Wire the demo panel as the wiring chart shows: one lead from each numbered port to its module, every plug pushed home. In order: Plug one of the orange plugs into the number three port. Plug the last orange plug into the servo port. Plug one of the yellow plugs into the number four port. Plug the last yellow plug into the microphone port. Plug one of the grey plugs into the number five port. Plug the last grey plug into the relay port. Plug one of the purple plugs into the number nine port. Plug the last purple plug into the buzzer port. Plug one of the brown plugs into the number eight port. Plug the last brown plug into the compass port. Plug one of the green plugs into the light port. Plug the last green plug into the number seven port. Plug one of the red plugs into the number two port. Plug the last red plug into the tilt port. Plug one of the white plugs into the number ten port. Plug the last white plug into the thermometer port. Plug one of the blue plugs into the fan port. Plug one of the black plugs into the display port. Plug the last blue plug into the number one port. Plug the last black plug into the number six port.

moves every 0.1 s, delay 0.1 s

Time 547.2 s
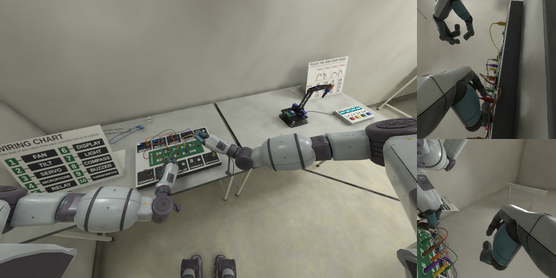C551 R483634362430533563448416487006t524539633i526577635m509554593e627575308 L440668342445553565452544424006t524461633i526423635m509446593e353600273 E500551

L511473488e499496502
L508466490500500499500e495493501
L504458494500500497500e491487500
L500458499499500495500e488482498
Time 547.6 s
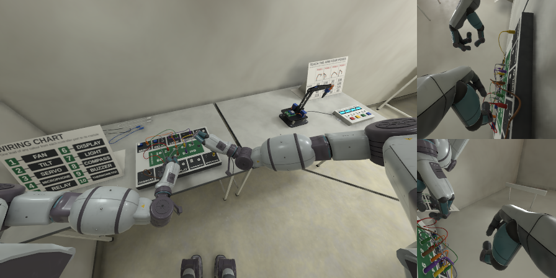C551 R483634361430533563448416487006t524539633i526577635m509554593e627575308 L444656337446553565453545424005t524460633i526423635m509446593e352598274 E500551

L495465503498500493500e485478494
L491474505498500491500e484477490
L488480507499500490500e482476487
L487483508499501490500
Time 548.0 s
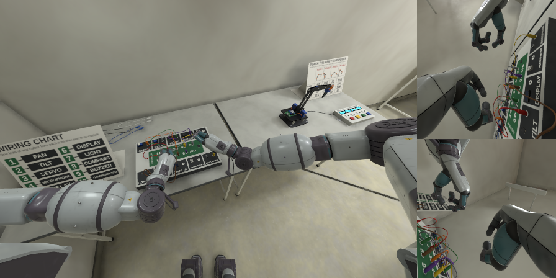C551 R483634362430533563448416487006t524539633i526577635m509554593e627575308 L442642338452561564458548423005t524460633i526423635m509446593e346590271 E500551

L485486508499501489500
L485489508499501489500
L484490509500501489500
L484491509500502489500
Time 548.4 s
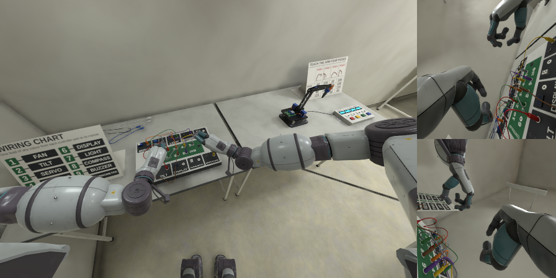C551 R483634362430533563448416487006t524539633i526577635m509554593e627575309 L436637342463568563464552423005t524460633i526423635m509446593e339580265 E500551

L484492509500502489500
L484493509500502489500
L484494509501502489500
L483494509501503489500
